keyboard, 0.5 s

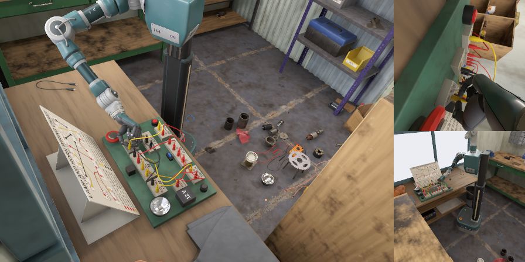R -141 952 733, 3 47 -88, 100 0 3, 0, tips 18 34 106, 20 55 108, 6 44 64, -10 41 57, -22 41 52. Base. Camera 1791, 10 74 67, 99 -14 0

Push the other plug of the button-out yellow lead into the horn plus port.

> f2 w1 x1 thumb 1 2 -1 index 1 -2 -2 ring 0 2 -2
